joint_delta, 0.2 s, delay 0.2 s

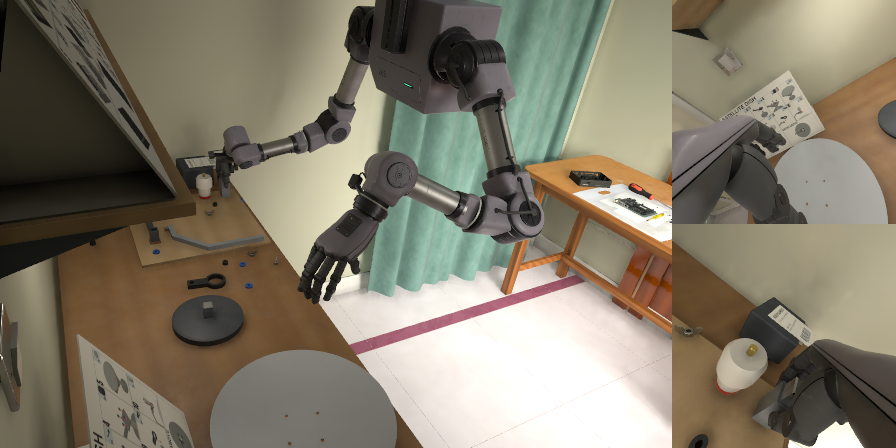R joints 1 17 79 -20 -80 94, 389 -502 62, 0 0 -100, -1 -100 0, 24, tips 14 26 124, 22 65 125, 5 65 125, -11 40 61, -27 37 55. L joints -1 43 124 26 -82 33, 461 420 306, 0 0 -100, -98 -20 0, 96, tips 15 12 123, 26 -105 124, 5 -106 125, -16 -106 122, -40 -102 103. Torso joints 630. Base. Camera 844 1066 857, -44 -75 -50, -88 46 9

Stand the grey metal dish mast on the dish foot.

R486510567512461468485t505539483i498479492m500481491r500501495l500501497 B500500500
